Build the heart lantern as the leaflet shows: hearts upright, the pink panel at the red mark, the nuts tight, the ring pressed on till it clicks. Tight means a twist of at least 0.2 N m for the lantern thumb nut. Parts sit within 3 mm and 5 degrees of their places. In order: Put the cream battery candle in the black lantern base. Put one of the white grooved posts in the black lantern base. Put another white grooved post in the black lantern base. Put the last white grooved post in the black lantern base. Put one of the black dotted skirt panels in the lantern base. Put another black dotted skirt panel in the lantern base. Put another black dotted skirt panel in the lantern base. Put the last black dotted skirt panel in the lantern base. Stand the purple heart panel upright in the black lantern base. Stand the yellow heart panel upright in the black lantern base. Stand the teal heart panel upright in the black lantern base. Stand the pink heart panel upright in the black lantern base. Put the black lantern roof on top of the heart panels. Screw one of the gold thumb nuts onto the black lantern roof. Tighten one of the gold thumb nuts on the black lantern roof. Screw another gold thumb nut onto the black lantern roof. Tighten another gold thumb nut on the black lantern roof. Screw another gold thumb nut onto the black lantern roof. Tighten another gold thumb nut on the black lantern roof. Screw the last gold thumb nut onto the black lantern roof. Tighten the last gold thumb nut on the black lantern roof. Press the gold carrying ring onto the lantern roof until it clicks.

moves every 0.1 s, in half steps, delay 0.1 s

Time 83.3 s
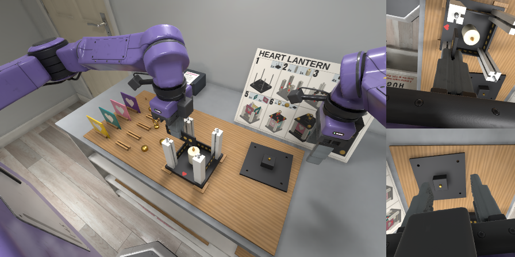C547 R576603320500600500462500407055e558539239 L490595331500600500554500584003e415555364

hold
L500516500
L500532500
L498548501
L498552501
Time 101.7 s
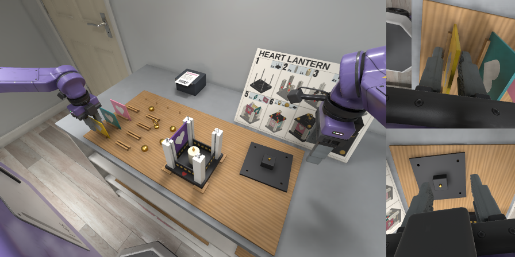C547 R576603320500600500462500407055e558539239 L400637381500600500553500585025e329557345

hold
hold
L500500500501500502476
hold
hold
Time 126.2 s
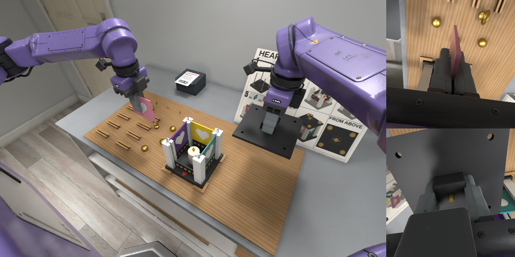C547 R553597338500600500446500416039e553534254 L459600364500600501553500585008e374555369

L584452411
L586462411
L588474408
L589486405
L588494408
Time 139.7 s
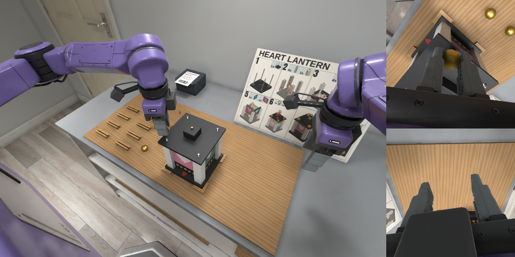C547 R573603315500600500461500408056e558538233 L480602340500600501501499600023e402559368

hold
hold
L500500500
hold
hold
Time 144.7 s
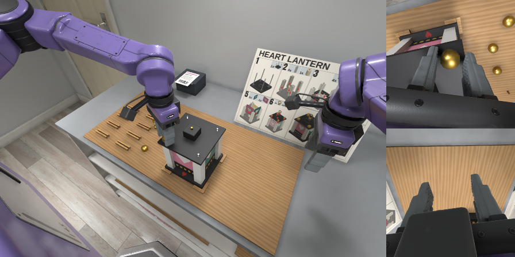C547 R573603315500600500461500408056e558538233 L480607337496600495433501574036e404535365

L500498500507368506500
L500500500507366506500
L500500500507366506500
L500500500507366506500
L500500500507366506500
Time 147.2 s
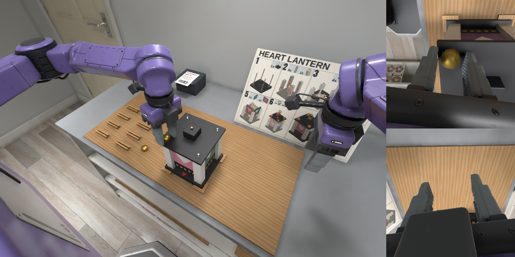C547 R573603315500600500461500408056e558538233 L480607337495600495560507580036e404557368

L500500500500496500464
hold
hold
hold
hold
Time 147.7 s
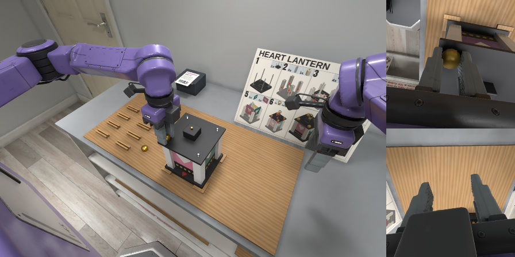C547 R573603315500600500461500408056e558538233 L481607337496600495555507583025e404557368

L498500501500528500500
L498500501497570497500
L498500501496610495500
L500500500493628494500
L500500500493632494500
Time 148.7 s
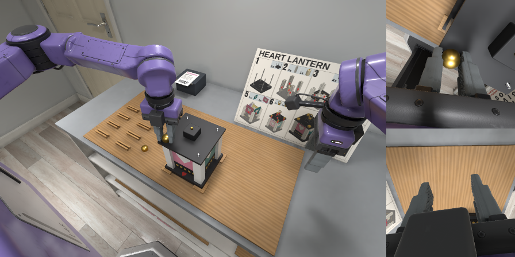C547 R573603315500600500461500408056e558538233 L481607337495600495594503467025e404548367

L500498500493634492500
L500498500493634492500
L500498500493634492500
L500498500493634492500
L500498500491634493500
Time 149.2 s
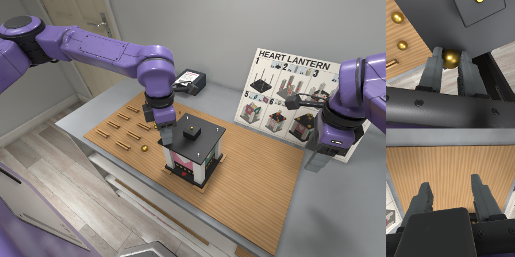C547 R573603315500600500461500408056e558538233 L481607337495600496514496401025e404543367

L500498500492634495500
L498500501492634495500
L498500501492634495500e499488498
L498500501492634495500
L498500501493634494500
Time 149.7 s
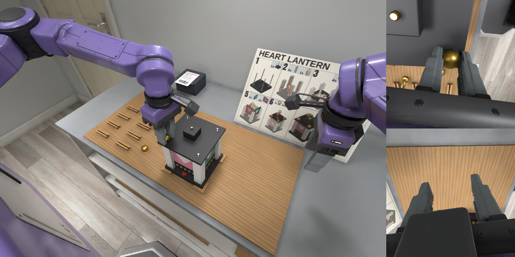C547 R573603315500600500461500408056e558538233 L481607337496600495425494435025e404539366

L498500501493634494500
L498500501493634494500
L499500498493634494500
L500500500493634494500
L498498501495634493500
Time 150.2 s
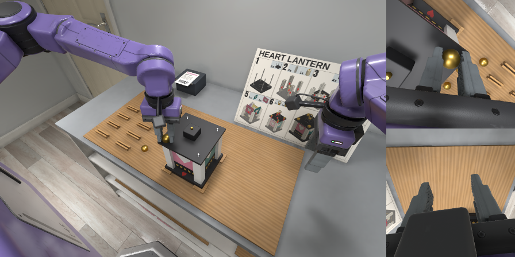C547 R573603315500600500461500408056e558538233 L481607337496600495402497518024e404537365

L498498501495634493500
L500498500495608493500
L498498501496564495500
hold
hold
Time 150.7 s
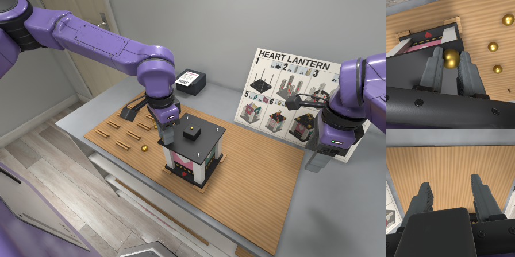C547 R573603315500600500461500408056e558538233 L481607337495600496450501586023e405534364

hold
L500500500498500501514
L500500500498500501513
hold
hold
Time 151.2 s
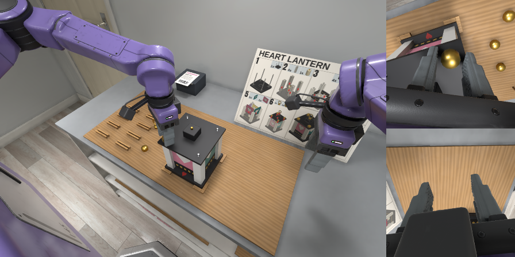C547 R573603315500600500461500408056e558538233 L480607338495600495452502588036e405534364

L500498500500490500500
L500498500503452501500e498514505
L497500499504408505500
L497500499507378506500
L500500500507368506500
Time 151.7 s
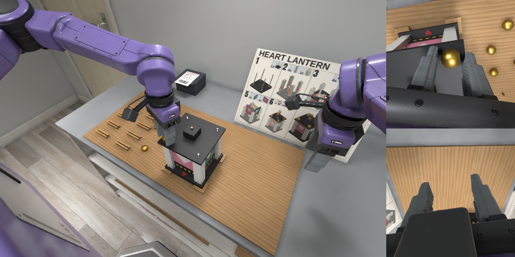C547 R573603315500600500461500408056e558538233 L480607337495600495426500568036e404536365

L500500500507366506500
L500500500507366506500
L500500500507366506500
L500500500507366506500
L500500500505366507500
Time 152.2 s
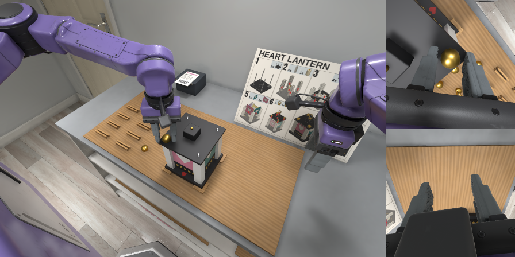C547 R573603315500600500461500408056e558538233 L480607337495600495403494475036e404538366

L500500500507366506500
L500500500507366506500
L499500498507366506500
L498500501507366506500
L498500501507366506500e498526505
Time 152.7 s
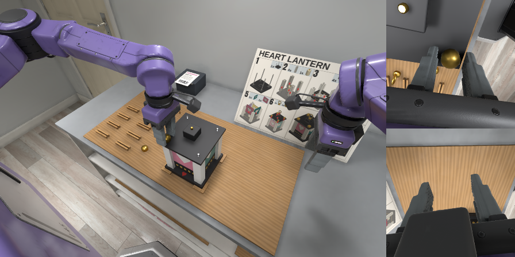C547 R573603315500600500461500408056e558538233 L481607337496600495459494409036e404541366

L500500500505366507500
L499500498505366507500
L500500500505366507500
L500500500507366508500
L500500500507366508500
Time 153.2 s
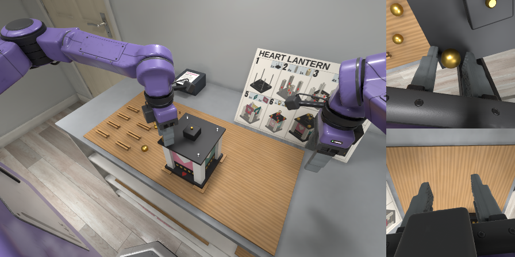C547 R573603315500600500461500408056e558537233 L480607337496600494563498422036e403547367

L500500500507366508500
L500500500507366506500
L500500500507366506500
L499500498507366506500
L499500498505366509500
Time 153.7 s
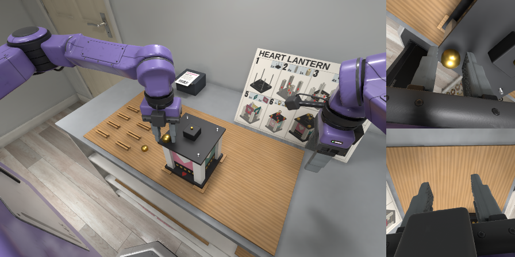C547 R573603315500600500461500408056e558537233 L481607338496600495600504501036e403551368

Re500502500 L499500498505366507500e502534499
L500500500505376507500
L498500501504416505500
L498500501503458503500
L500500500
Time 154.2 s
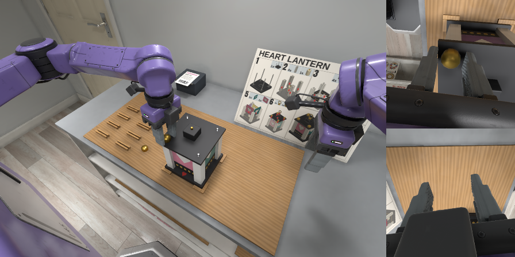C547 R573603315500600500461500408056e558538233 L480607337496600495559507580036e404557368

L500500500500498500464
R500500500
L500500500
hold
L500500500500510500500
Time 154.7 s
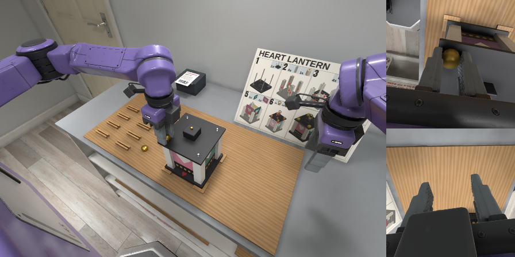C547 R573603315500600500461500408056e558538233 L480607337496600495555507583025e404557368

L500500500497550499500
L500500500496592495500
L500500500493622494500
L500500500493630494500
L500500500493634494500
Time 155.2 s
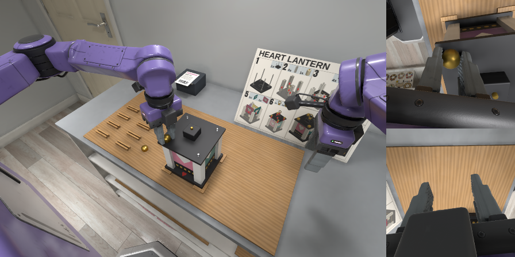C547 R573603315500600500461500408056e558538233 L480607337496600495585506553025e404554368

L500500500493634492500
L500500500493634492500
L500500500493634492500
L500500500495634491500
L500500500495634491500e497482499
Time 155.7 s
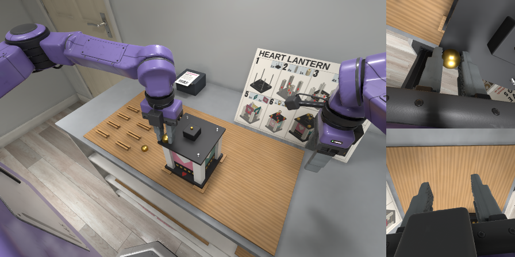C547 R573603315500600500461500408056e558538233 L481607337495600495586502449025e404547367

L500498500493634492500
L498498501493634492500
L498498501491634493500
L498498501491634493500
L498498501492634495500
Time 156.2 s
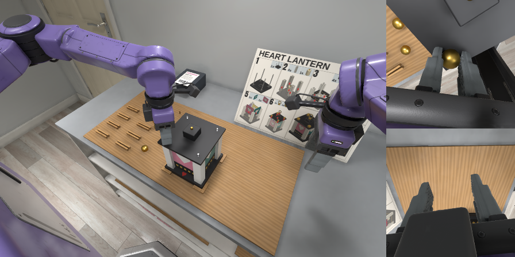C547 R573603315500600500461500408056e558538233 L481607337495600496514496401025e404543367

L498498501492634495500
L498500501492634495500
L498500501492634495500
L498498501493634494500
L498498501493634494500e501492497
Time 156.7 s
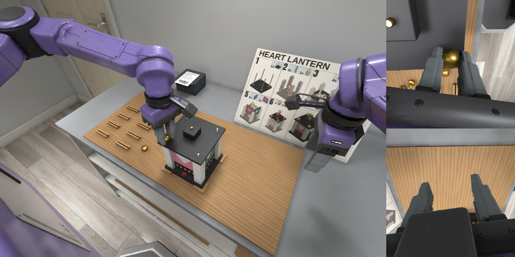C547 R573603315500600500461500408056e558538233 L481607337496600495424494435025e404539366

L498500501493634494500
L498500501493634494500
L500500500493634494500
L500500500493634494500
L500500500493634494500
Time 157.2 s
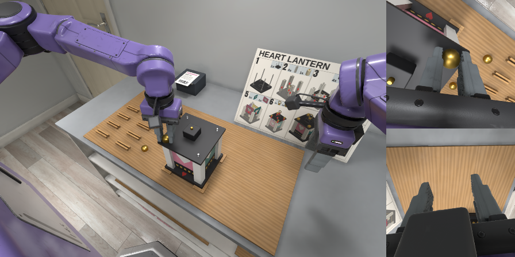C547 R573603315500600500461500408056e558538233 L480607337496600495407498538024e404536365

L500500500493624494500
L500500500496586495500
hold
hold
hold
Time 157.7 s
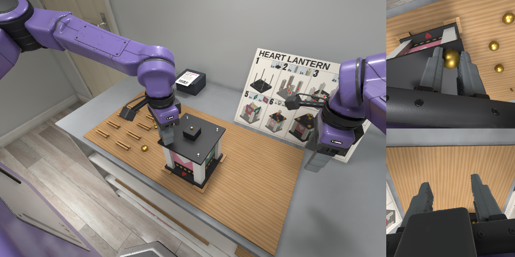C547 R573603315500600500461500408056e558538233 L480607337495600495451501587023e405534364

L498498501497500499515
L498498501497500499513
hold
L500500500502474499500
L500500500503430503500
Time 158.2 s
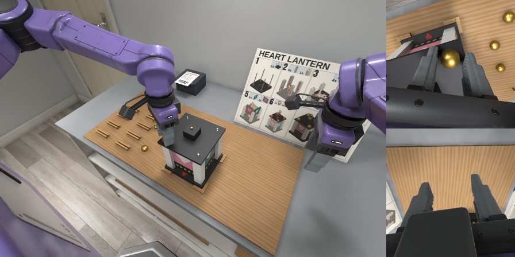C547 R573603315500600500461500408056e558538233 L480607338495600495451502587036e404534365

L500500500507390506500
L499500498505372507500
L499500498507368506500
L500500500507366506500e496516506
L500500500507366506500
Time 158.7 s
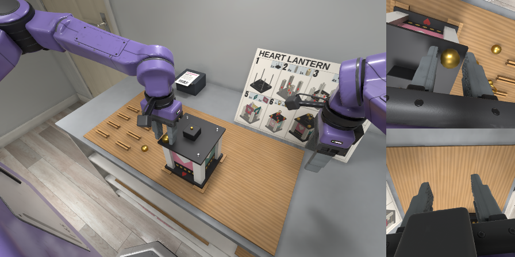C547 R573603315500600500461500408056e558538233 L480607337495600495406497534036e404536365

L500500500507366506500
L500500500507366506500
L500500500507366506500
L500500500505366507500
L500500500507366506500e498522505
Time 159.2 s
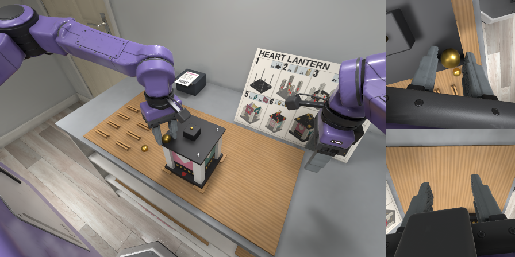C547 R573603315500600500461500408056e558538233 L480607337496600495421493440036e404539366

L500500500507366506500
L500500500507366508500
L500500500507366506500
L499500498505366507500
L499500498507366506500
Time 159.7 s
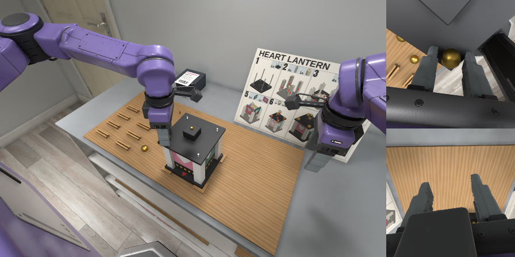C547 R573603315500600500461500408056e558538233 L480607337495600495518496402036e404544367

L500500500505366507500
L500500500507366508500
L500500500507366508500e497526503
L500500500507366508500
L500500500507366506500
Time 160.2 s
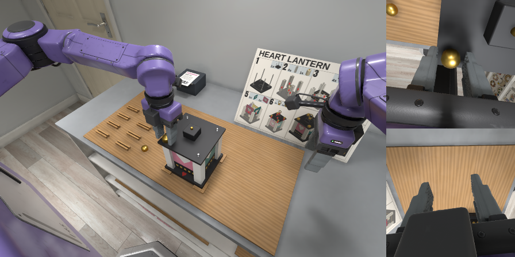C547 R573603315500600500461500408056e558538233 L480607337495600495588502453036e404547367

L500500500507366506500
L498500501507366506500
L497500499505366507500
L500500500505366507500
Re502500499 L500500500505394507500e502530499
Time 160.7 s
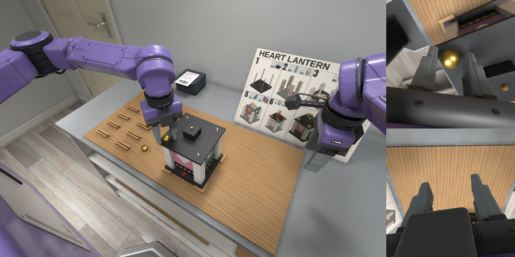C547 R573603315500600500461500408056e558538233 L480607337496600495582506557036e403554368

L500500500504436505500
hold
L499502498500496500464
hold
hold
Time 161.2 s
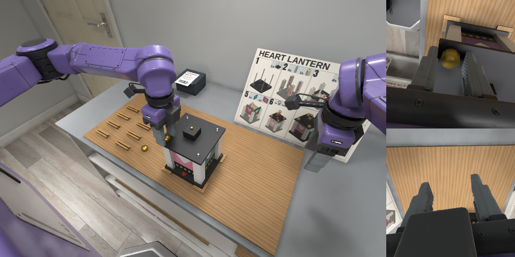C547 R573603315500600500461500408056e558538233 L480607337495600495555507583031e404557367

hold
hold
L500500500499528498500
L500500500497570497500
L500500500496610495500
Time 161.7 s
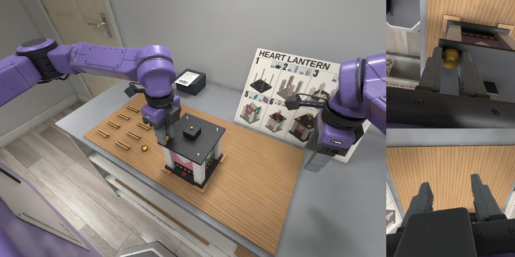C547 R573603315500600500461500408056e558538233 L480607337496600495567507574025e404556368

L500500500493628494500
L500500500493632494500
L500500500493634492500
L500500500495634491500
L500500500495634491500
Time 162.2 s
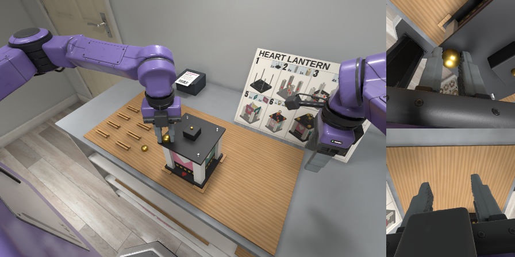C547 R573603315500600500461500408056e558538233 L480607337495600495600505496025e404551367

L500500500495634491500
L500500500493634492500
L500500500493634492500
L500498500493634492500
L500498500493634492500
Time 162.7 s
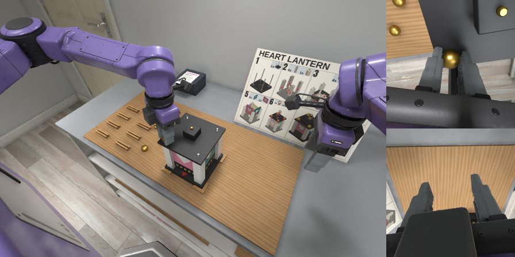C547 R573603315500600500461500408056e558538233 L480607337495600495551498414025e404545367

L500498500493634492500e499488498
L500498500492634495500
L500498500492634495500
L500498500492634495500
L500500500492634495500
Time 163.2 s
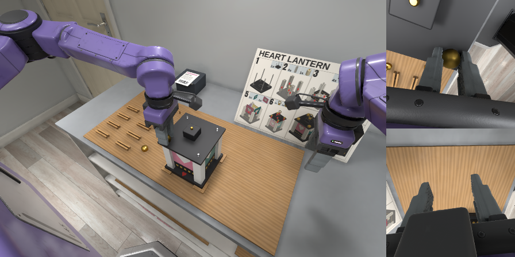C547 R573603315500600500461500408056e558538233 L481607337496600496447494415025e404540366

L498500501492634495500
L498500501492634495500
L498498501493634494500
L498500501493634494500
L500500500495634493500
